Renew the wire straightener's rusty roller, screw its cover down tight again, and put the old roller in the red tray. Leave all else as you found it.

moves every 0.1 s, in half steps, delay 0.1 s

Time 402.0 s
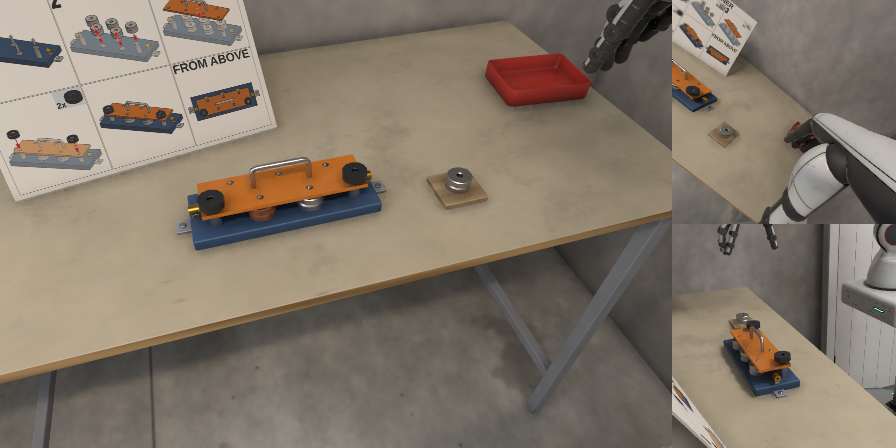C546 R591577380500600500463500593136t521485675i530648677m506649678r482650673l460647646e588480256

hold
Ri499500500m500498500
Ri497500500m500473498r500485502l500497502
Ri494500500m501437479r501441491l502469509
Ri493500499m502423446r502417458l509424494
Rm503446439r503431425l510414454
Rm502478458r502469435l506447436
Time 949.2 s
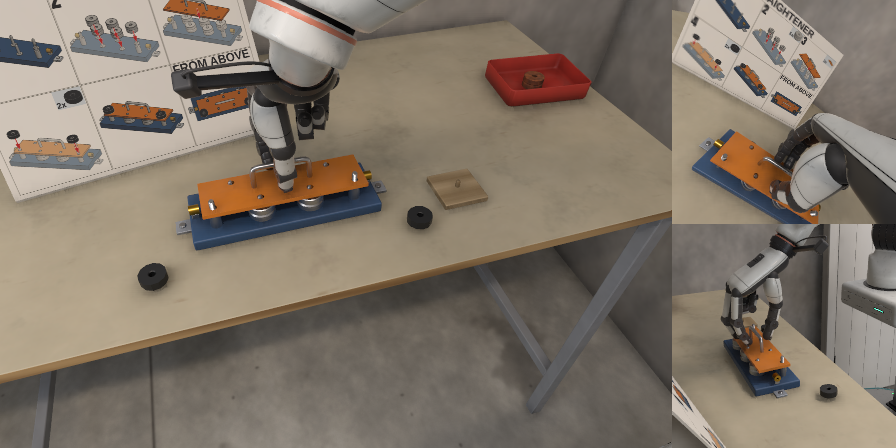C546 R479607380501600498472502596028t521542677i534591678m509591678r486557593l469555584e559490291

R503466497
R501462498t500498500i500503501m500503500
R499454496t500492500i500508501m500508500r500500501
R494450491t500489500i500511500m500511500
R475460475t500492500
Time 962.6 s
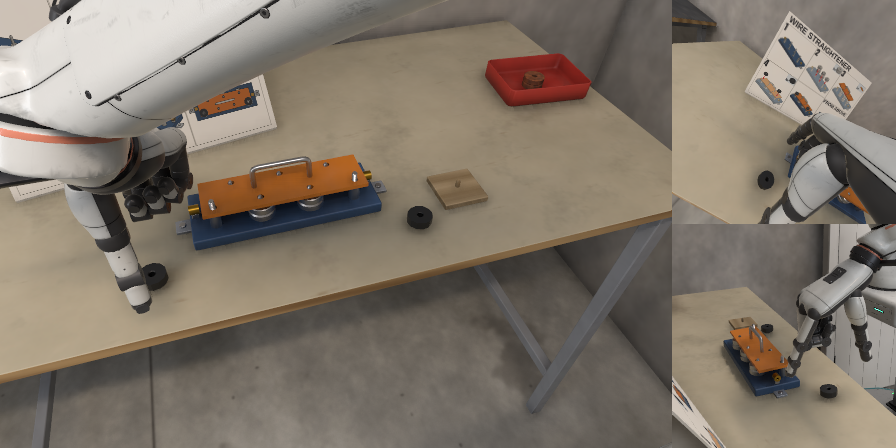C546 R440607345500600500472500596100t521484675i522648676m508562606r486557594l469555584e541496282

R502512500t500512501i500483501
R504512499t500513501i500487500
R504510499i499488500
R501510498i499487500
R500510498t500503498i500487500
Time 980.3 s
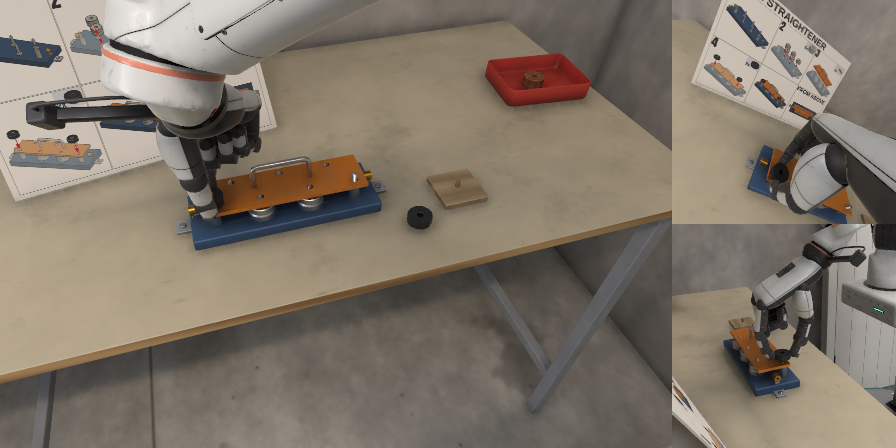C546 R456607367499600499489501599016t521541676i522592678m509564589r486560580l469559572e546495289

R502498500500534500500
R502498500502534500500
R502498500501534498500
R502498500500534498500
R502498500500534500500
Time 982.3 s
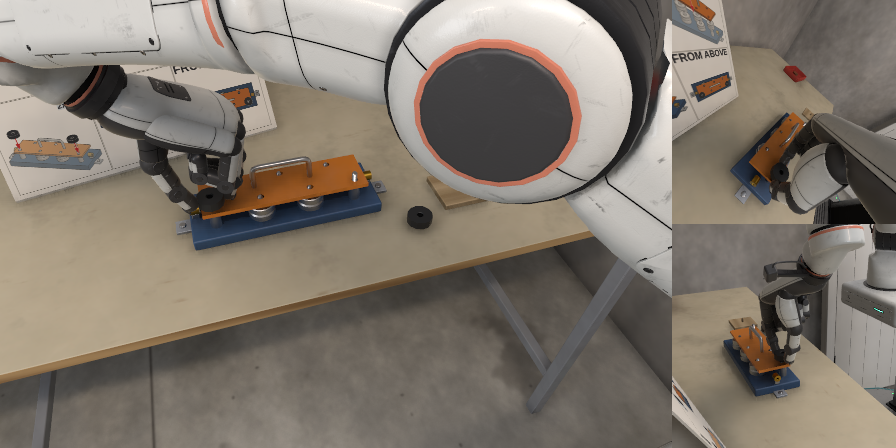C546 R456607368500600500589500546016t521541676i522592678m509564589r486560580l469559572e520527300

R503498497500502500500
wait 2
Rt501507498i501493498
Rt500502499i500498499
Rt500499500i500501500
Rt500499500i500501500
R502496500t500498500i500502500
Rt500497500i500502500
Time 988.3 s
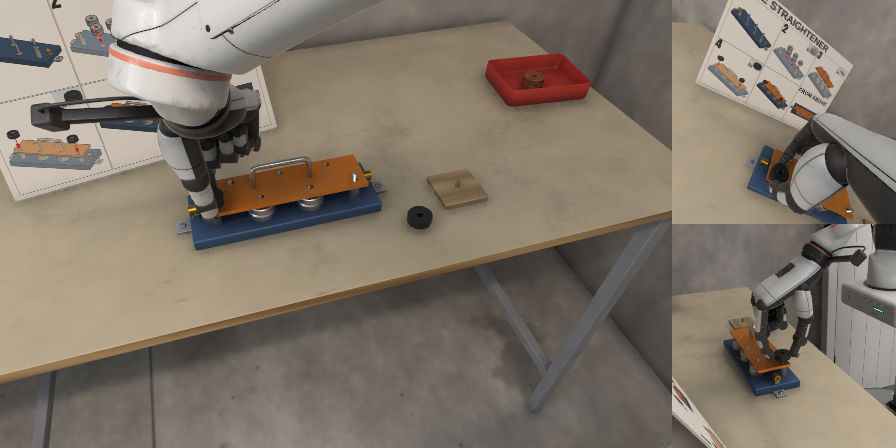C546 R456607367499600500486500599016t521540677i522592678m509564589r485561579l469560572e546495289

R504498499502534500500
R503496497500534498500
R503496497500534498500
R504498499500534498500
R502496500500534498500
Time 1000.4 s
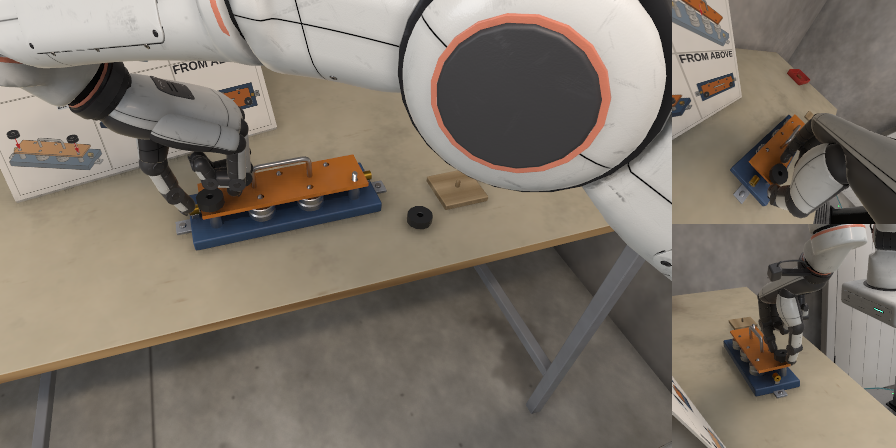C546 R456607368500600500585500553025t521534677i522599678m509561604r486557593l470556583e522523299

R503494497500448502500l501500501
R501494498502444501500
R502496500502444501500
R501496498500444502500
R504496499500444502500
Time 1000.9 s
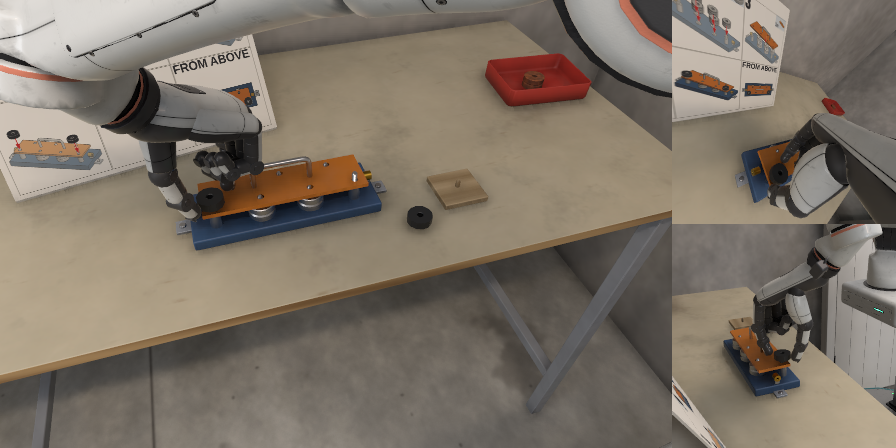C546 R456607367500600500550500587025t521534677i522599678m509561605r486557594l470555585e532508293

R504496499500444502500
R501498498500444502500
R501496498500444502500
R504496499500444502500
R504496499500444502500
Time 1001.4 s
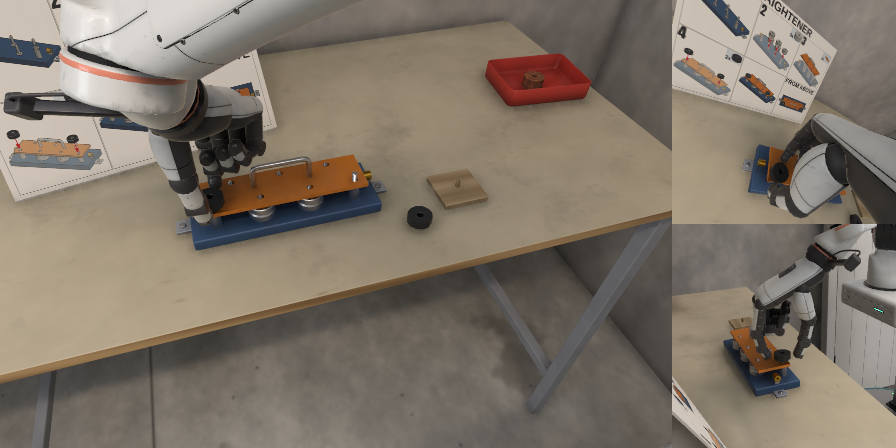C546 R456607367501600499499501600025t521534677i522599678m509561605r486557594l470555585e543497289

R504498499500446502500
R504496499501450504500
R504494501499456504500
R504496501499470502500
R502496501500482502500
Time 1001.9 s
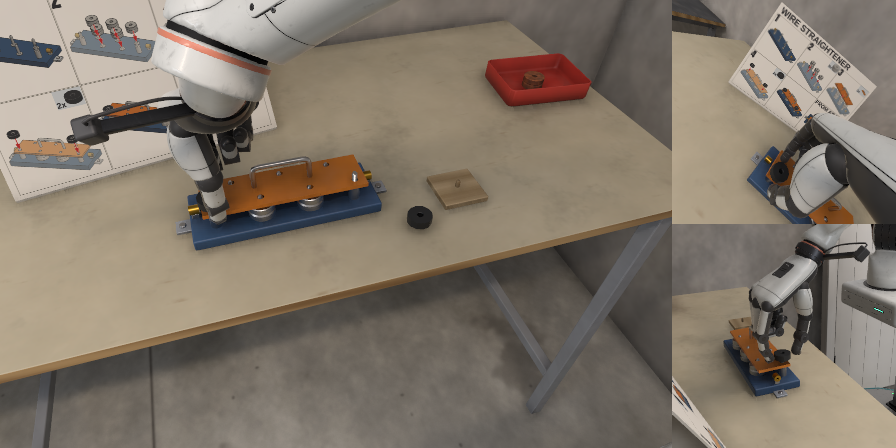C546 R457607366500600500452500588025t521534677i522599678m509561605r486557594l470555585e552492290

hold
hold
hold
Rt500503500i500497500
Rt500509500i500491500
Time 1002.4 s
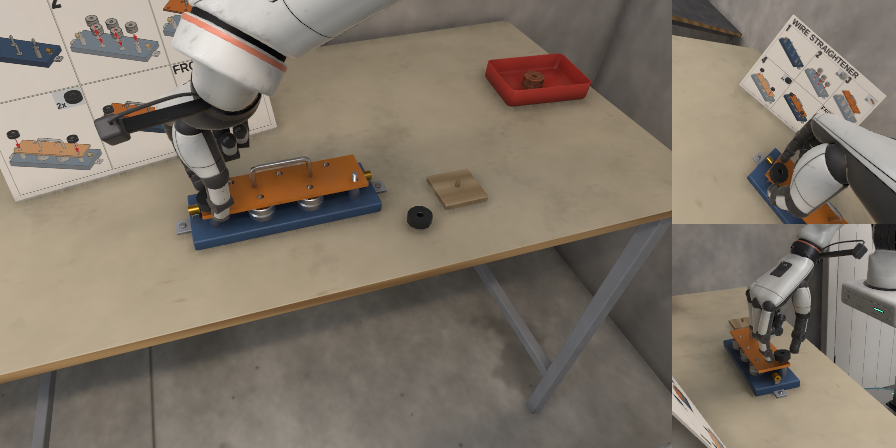C546 R457607367500600500445500584025t521534677i522599678m509561605r486557594l470555585e553492290

Rt500512500i500487500
Rt500504500i500494500
Rt500503498i500496498m500500499r500500499l500500499
Rt500507497i501493497m500500496r500500496l500500496
Rt501509497i502491497m500500495l501501496
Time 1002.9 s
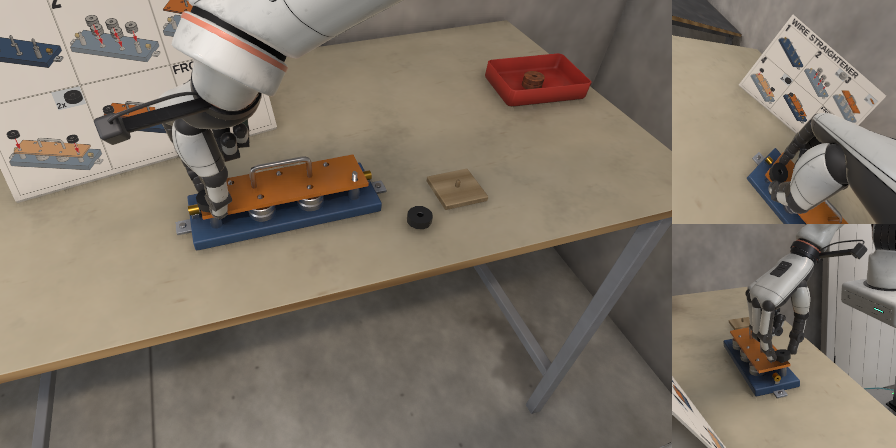C546 R457607367500600500446500584016t521540677i521593678m509562605r486557593l470555584e553492290

Ri501491498m500500495r500500496l501501496
Rt501509498i501490497m500500495r500500496l501501496
Rm500500496r500500496
Ri501490498m500500496r500501496l500501497
Rt500509498m500500496r500501496l500501497
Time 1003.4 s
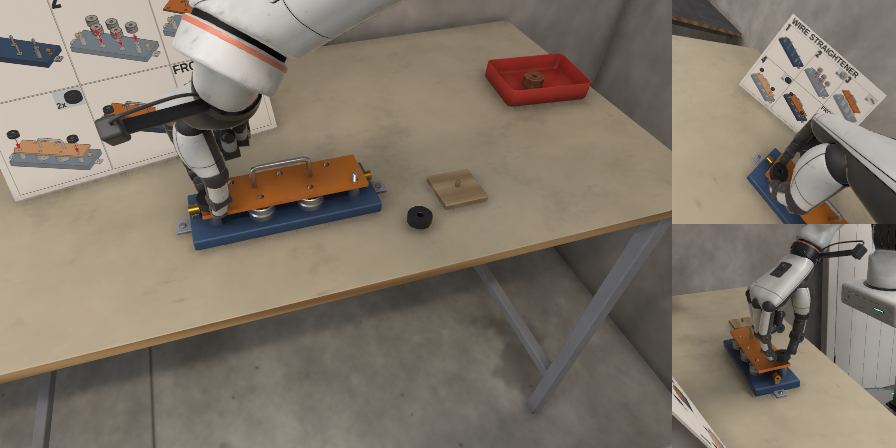C546 R457607367500600500446500584016t522541676i522593678m509562597r486557587l470557578e553492290

hold
Rm500500496r500501496l500501497
R501498498
Rm500501497r499501497l500501498
Rm500502498r499502498
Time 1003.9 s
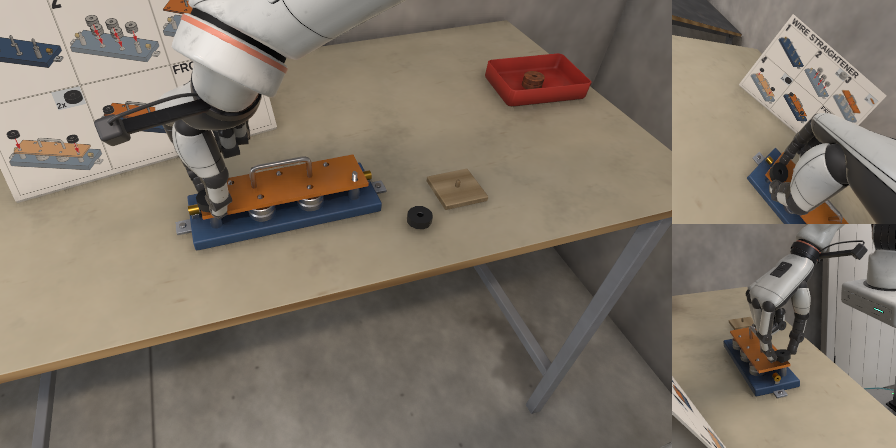C546 R457607367500600500446500584016t521541676i521593678m510562590r486558581l469559573e553492290

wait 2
R503498497500502500500
R503498497500508500500
R501498498500516500500
R502498500500524500500
R502498500500530500500
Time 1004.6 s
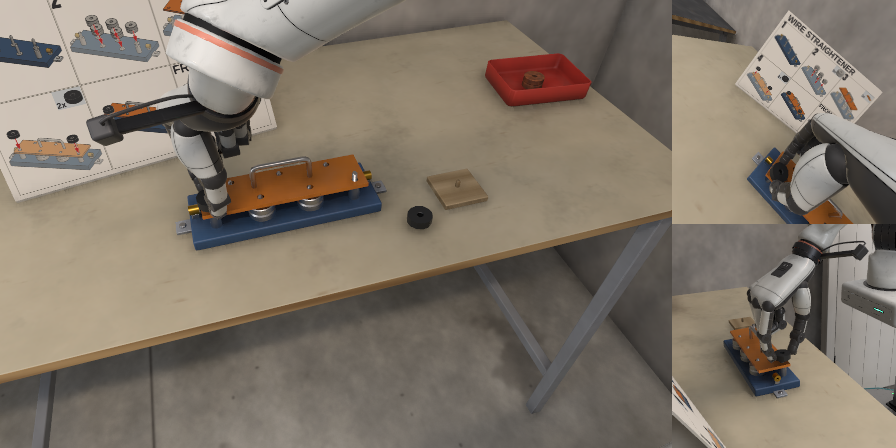C546 R457607367500600500451500587016t520541676i521593678m510564589r486560580l469559572e552492290

R504498499500532500500
R504498499500534500500
R501498498500534498500
R501498498500534498500
R501498498500534498500
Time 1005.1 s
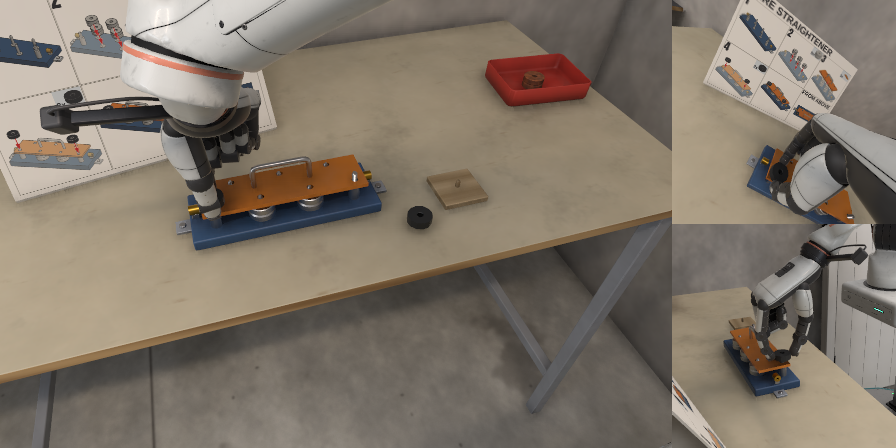C546 R457607367499600500477500597016t520541676i521593678m510564589r486560580l469559572e548494289

R503498497501532498500
R503498497501532498500
R501498498500534500500
R501498498500534500500
R503498497500534498500
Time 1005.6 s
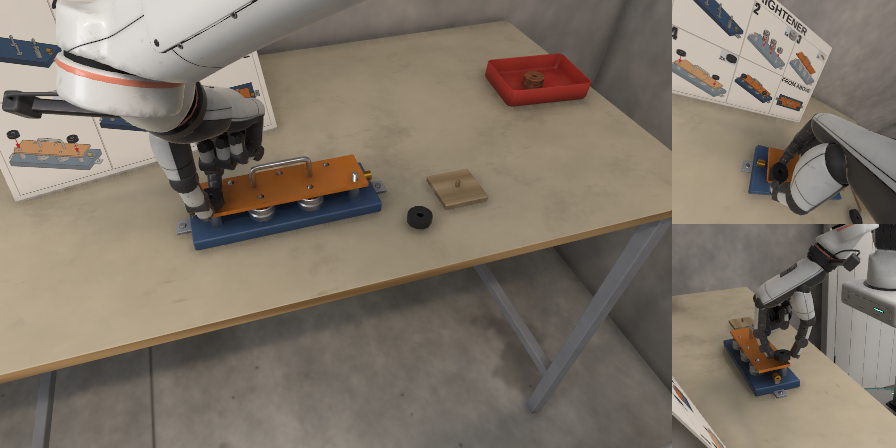C546 R457607367499600500512500599016t520541676i521593678m510564589r486560580l469559572e541499289

R501498498500534498500t502508498r500502499
R502498500500534498500
R502498500498534499500
R502498500498534500500
R502498500500534500500
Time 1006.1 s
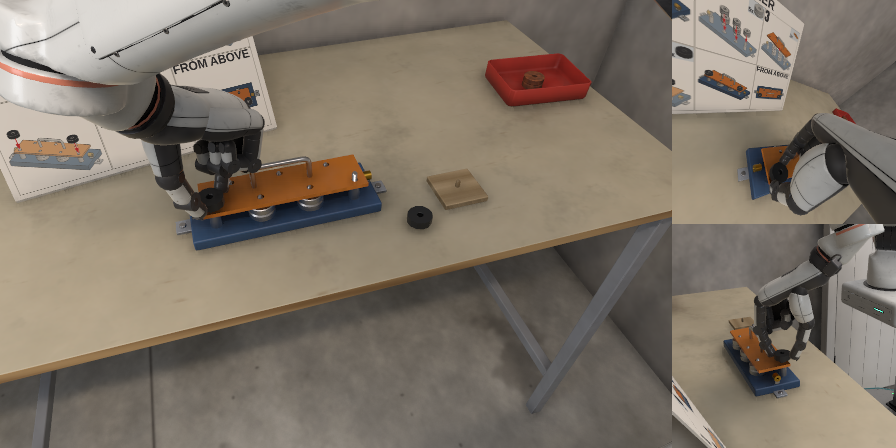C546 R456607367500600500543500590016t521541676i521593678m510564589r486561579l469559572e534505292

R502498500500534500500
R502500500500534498500
R502500500500532498500
R501500498500532500500
R504498499498534500500
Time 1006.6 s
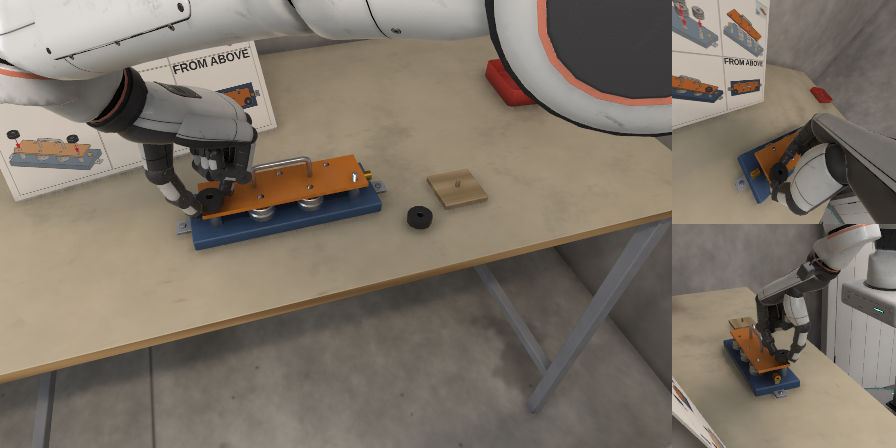C546 R456607367500600500570500572016t521541676i521593678m510564589r486561579l469559572e526514295

R504498499498534500500
R502500500500530500500
R502498500500524500500
R502498500498518500500
R504500499498512499500
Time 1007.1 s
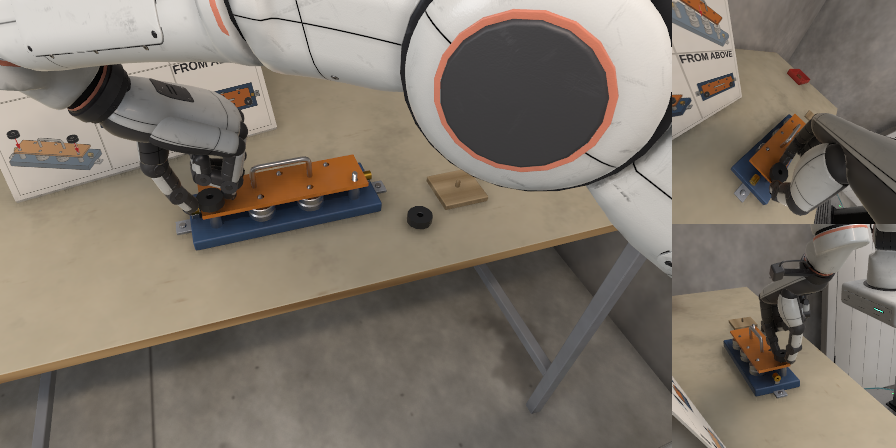C546 R456607367499600501587500550017t521540676i521593678m510564589r486561579l469559572e521525299

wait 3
Rt502507499i501493498
Rt500502500i500498500
Rt500499500i500501500
Rt500499500i500502500
Rt500498500i500502500
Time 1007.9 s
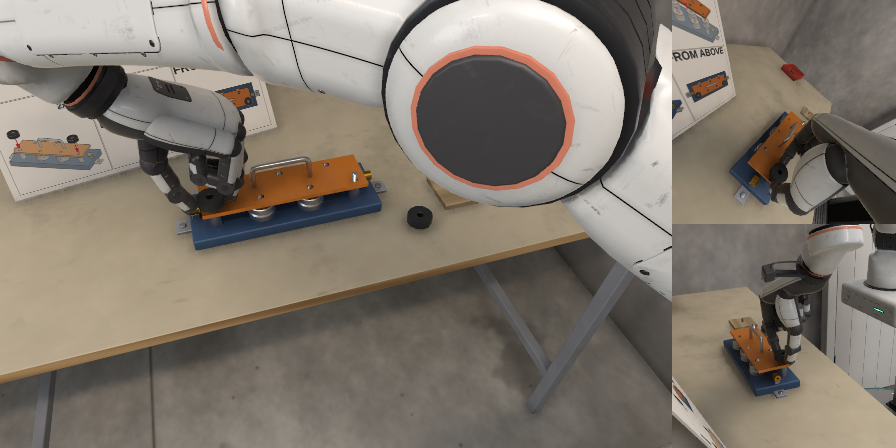C546 R456607367500600500590500543018t521539676i521593678m510564589r486561579l469559572e520528301

R502498500t500498500i500502500
Rt500495500i500505500m500499502r500499502l500499502
Rt500496500m500499508
Rm500497510r500497508l501497507
Rm499498510r500498505l501499504
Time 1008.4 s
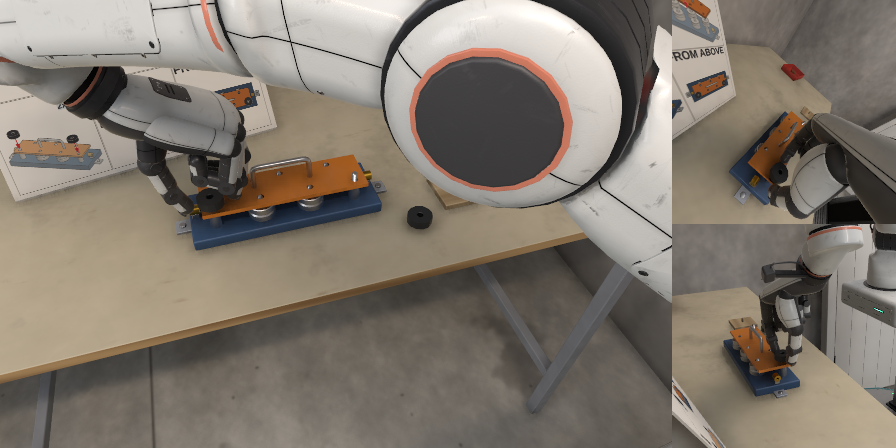C546 R456607367500600500590500543026t521534676i522599678m510562594r486560581l468558574e520528301

Rm499500507r500498509l502497505
R502496500500496502500m499502505r500499507l501498504
R502496500500488502500m500501503r500499506l501498504
R504496499500478500500m500500502r500500503
R503498497500470500500l500501502
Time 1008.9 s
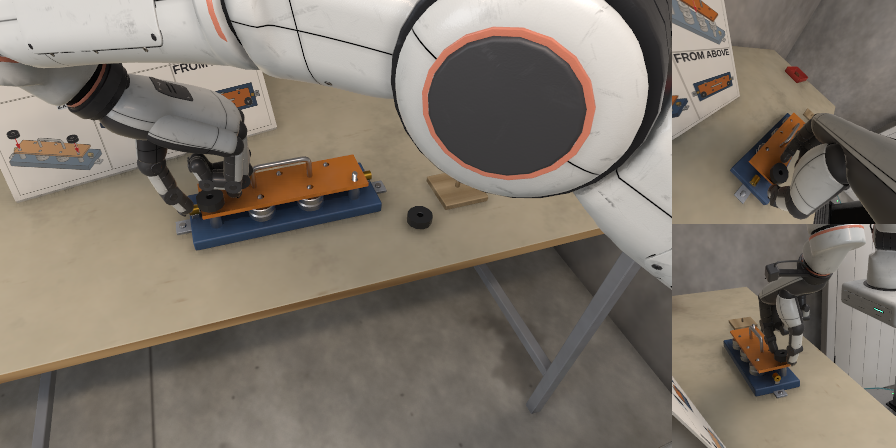C546 R456607367500600500587501549026t521534676i522600678m509562604r486557593l470554582e521526300

R501496498502462500500m500500501
R501496498502456501500
R504496499500454502500l501501501
R504496499500456502500
R502496500500454502500
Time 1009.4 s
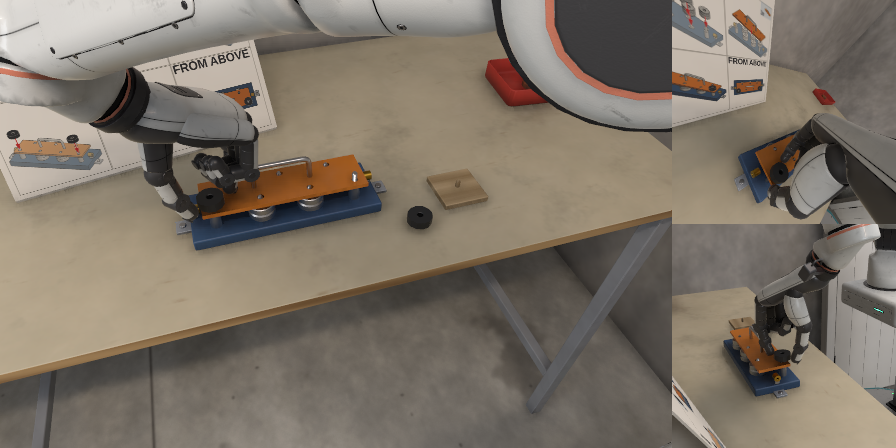C546 R456608367500600499562500579026t521533676i522600678m509561605r486557594l470556584e528513295

R501496498500454502500
R504496499502456501500
R504496499502454501500
R504496499500454502500
R504496499500456502500
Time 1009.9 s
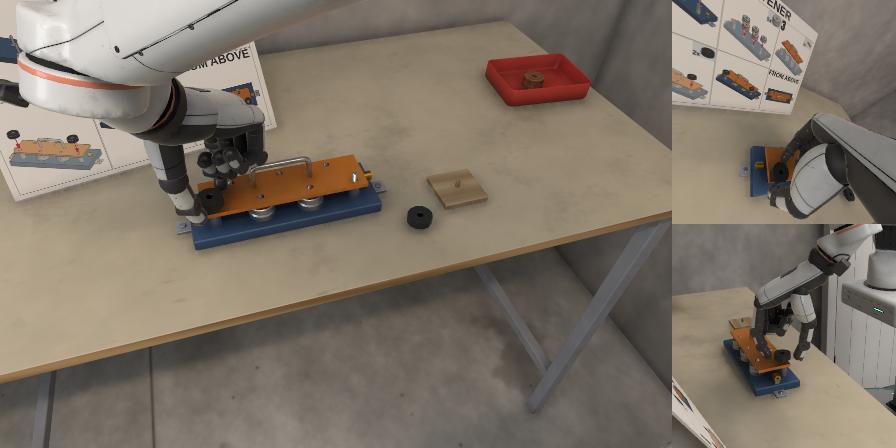C546 R456608367500600500523500597026t521533676i522600678m509561605r486557594l470556585e537502291

R504496499500454502500
R504496499500454502500
R504496501500454502500
R502496500500454502500
R502496501500454502500
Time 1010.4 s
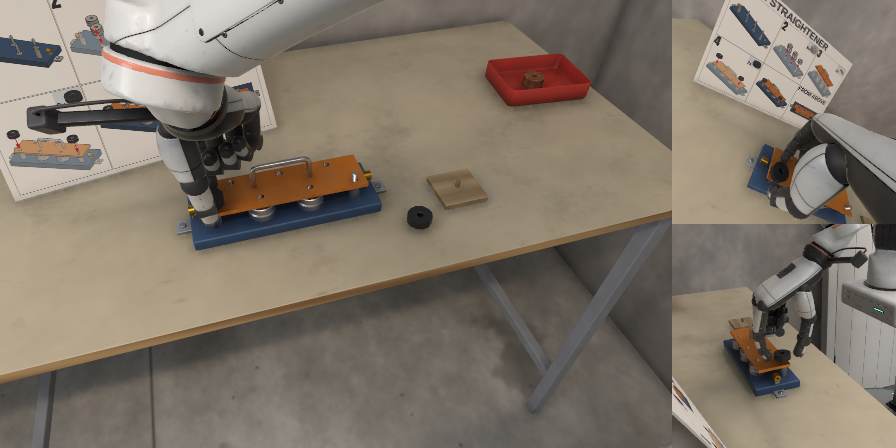C546 R457608367500600500484500599026t521533676i522600678m509561605r486557594l470556585e546495289

R502496501500456502500
R504496501499460502500
R504496499499464502500
R502496501500476502500
R502496501500486502500
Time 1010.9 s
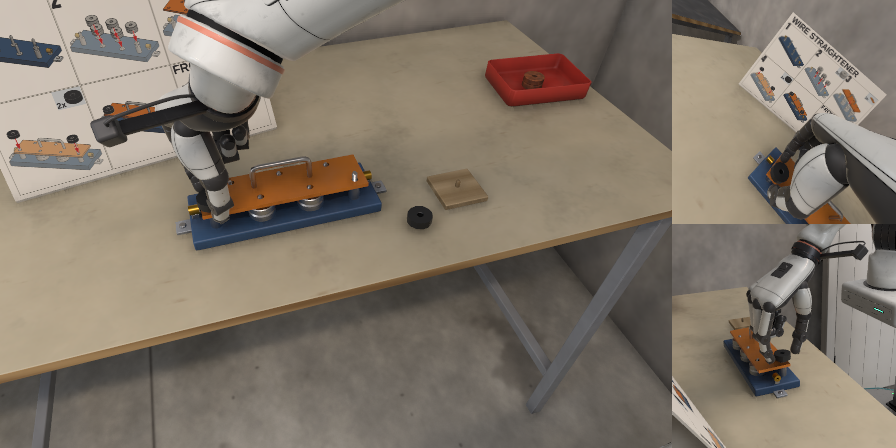C546 R457607367500600500445500583026t521533676i522600678m509561605r486557594l470556585e553492290

R504498501
hold
hold
Rt500502500i499497500
Rt500508500i499491500
Rt500511500i500487500
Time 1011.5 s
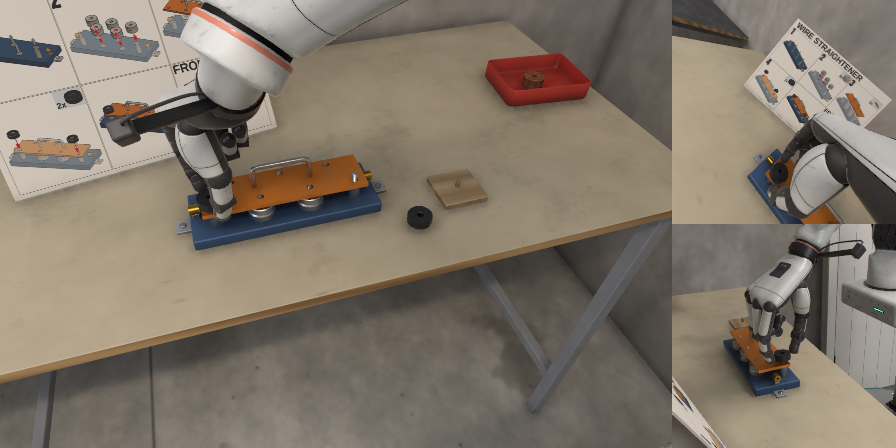C546 R457607367499600500441500581024t521535676i521599678m509561605r486557594l470556585e553492290

Rt500511500i501488500
Rt501499500i501497499
Rt501503498i501494497m500500498r500500498l500500498
Rt501507497i501490496m500500495r500500496l500500496
Rt501508498i501489497r500500496l501500496
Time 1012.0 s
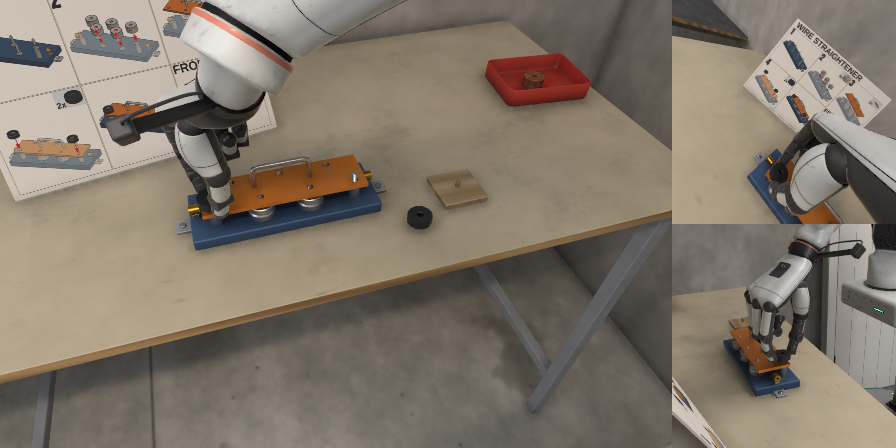C546 R457607367499600500441500581016t521540676i522593678m509562604r486557593l470556583e553492290

Rm500500495r500500496l501501496
Rm500500496r500500496l501501496
Rm500500496r500500496
Rm500500496r500501496l500501497
Rm500500496r500501496l500501497
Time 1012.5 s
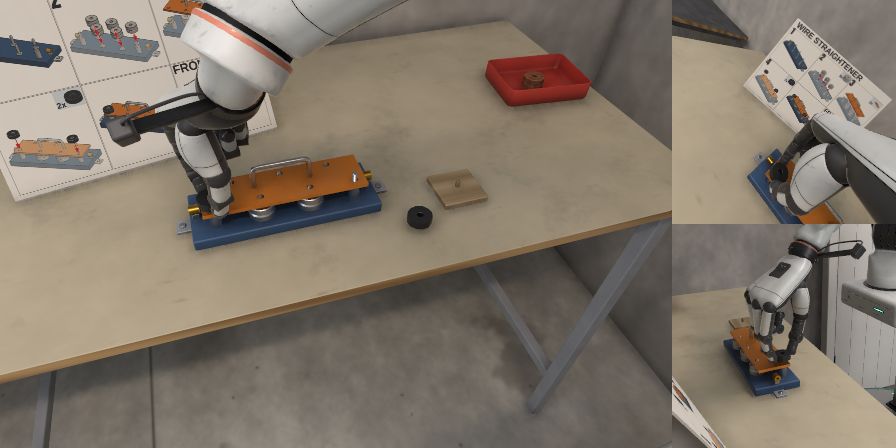C546 R457607367499600500441500581016t521540676i521592678m509562597r486557586l470557577e553492290

Rm500500496r499501496l500501497
R501496498500504500500m500500496r499501497l500501497
R501496498500508500500
R501498498500516500500m500501497r500502498l500501498
R501498498500524500500
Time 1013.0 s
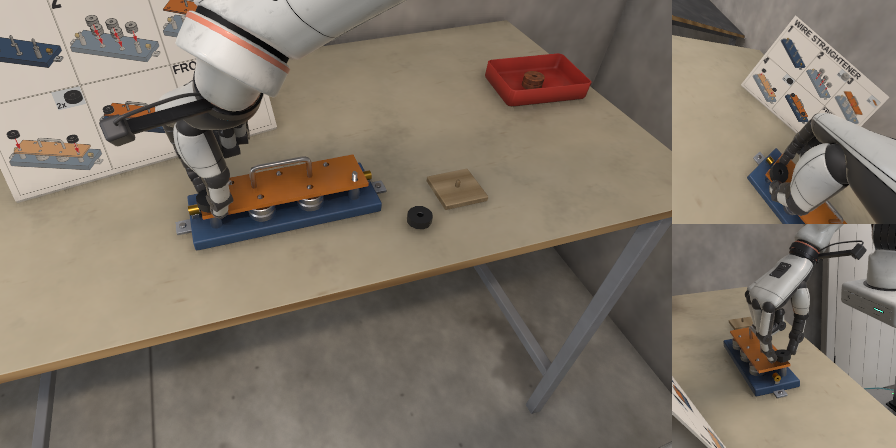C546 R457607367500600500445500583016t521540676i521592678m509562591r486558581l469559573e553492290

R503498497500530500500
R501496498500534500500m500501500r499502499
R501496498502536500500
R501496498502536500500
R501496498500536498500
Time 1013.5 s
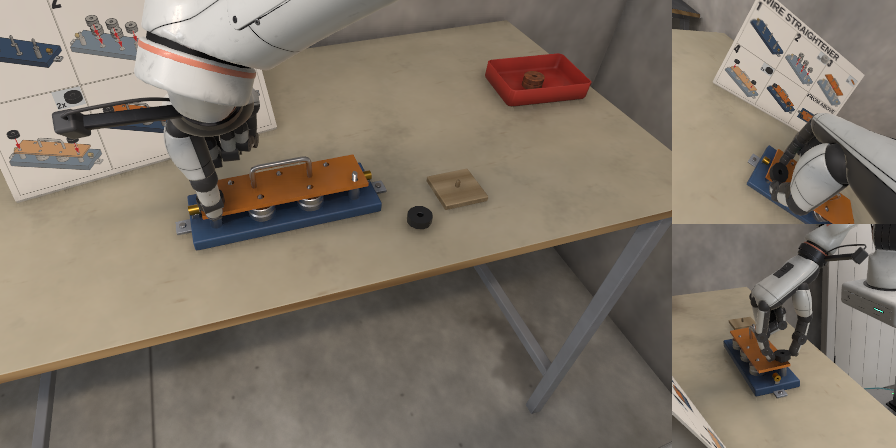C546 R457607367499600500472500596016t521541676i521593678m509564589r485561579l469559572e550493289

R501498498500536498500
R501498498500536500500
R501498498500536500500
R501498498501536498500
R500498498501536498500
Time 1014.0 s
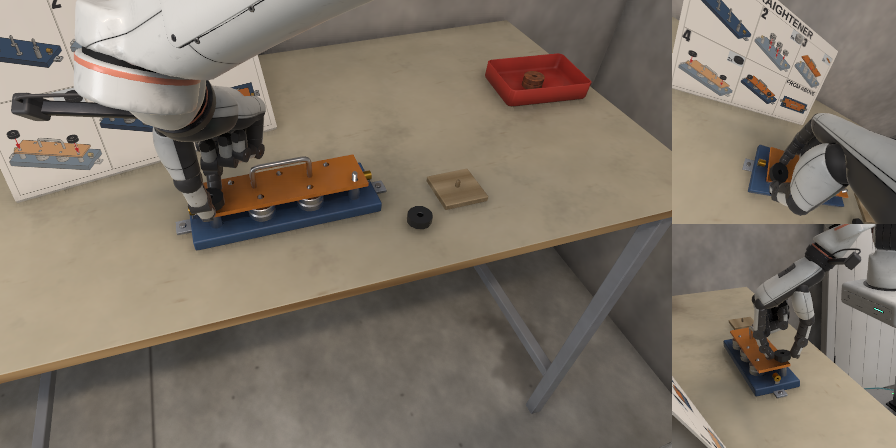C546 R457607367499600500505500600016t521540676i521593678m509564589r485561579l469559572e543497289

R500498498500536500500
R502498500500536500500
R502498500500536498500
R501498498500536498500
R501498498500536500500
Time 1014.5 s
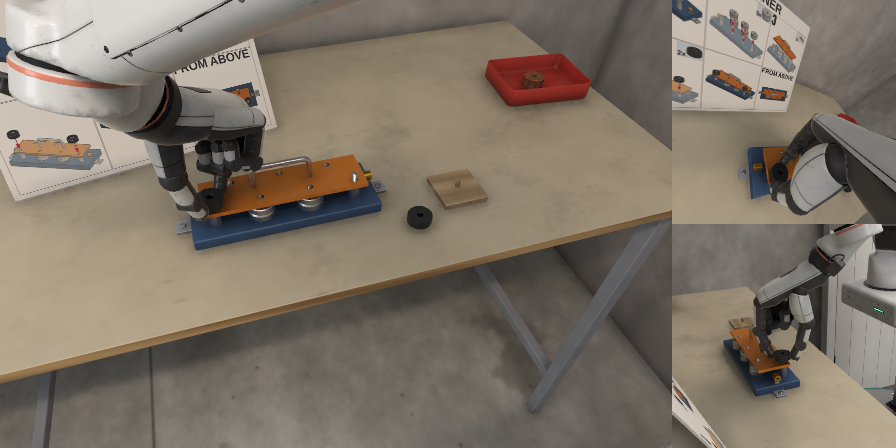C546 R456607367500600500538500593017t521540676i521592678m509564589r485561579l469559572e536503291

R500498498500536500500
R500500498500536500500
R502500500500534498500
R502498500500534498500
R502500500498536500500
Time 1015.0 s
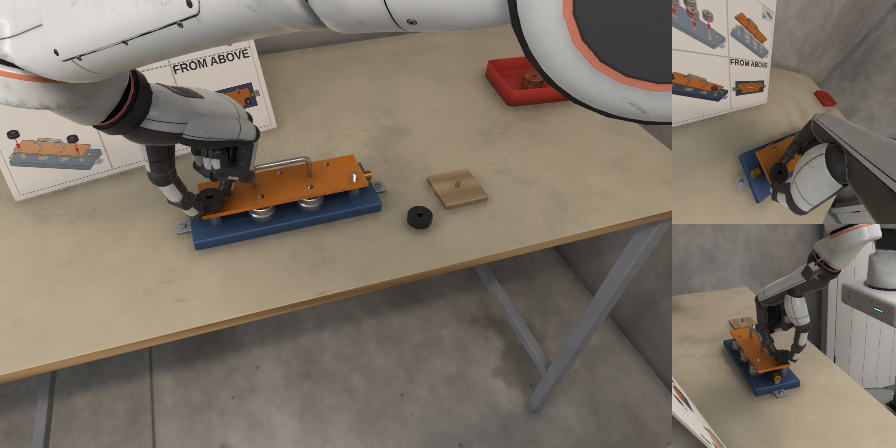C546 R456607367500600500566500575017t521540676i521592678m509564589r485561579l469559572e528512294

R502500500498536500500
R502498500500536500500
R502498500500532500500
R501498498500526500500
R501498498500520500500
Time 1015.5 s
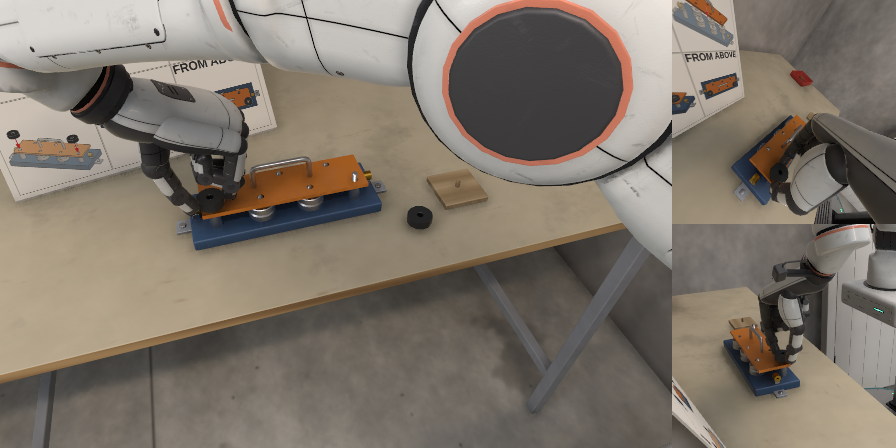C546 R456607367500600500585500553017t521540676i521592678m509564589r485561579l469559572e522523299

R502498500500512500500
R502498500498506500500
hold
hold
Rt501506499i501493499
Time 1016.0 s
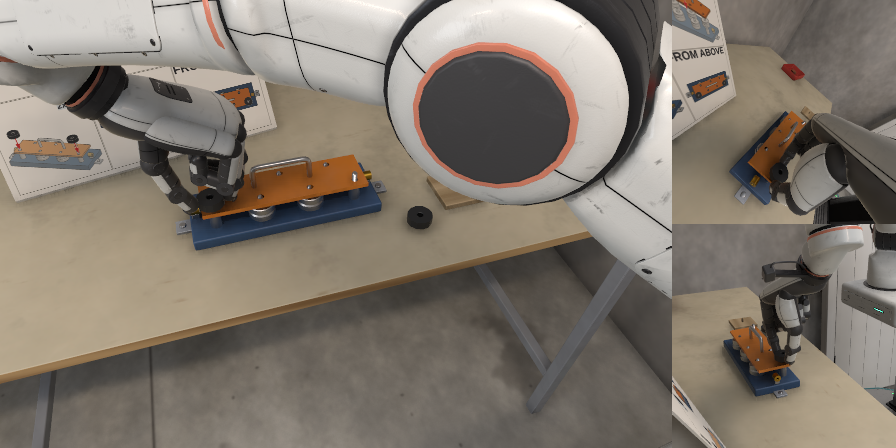C546 R456607367500600500590500544017t521540676i521593679m509564589r485561579l469559572e520527301

Rt500502500i500497500
Rt500499500i500501500
Rt500498500
Rt500498500i500502500
Rt500497500i500502500
Rt500496500i500505500m500499502r500499502l500499502
Rm500501505
Rt500497500m500499508r500497508l501497507
Rm499500508r500498505l501498504
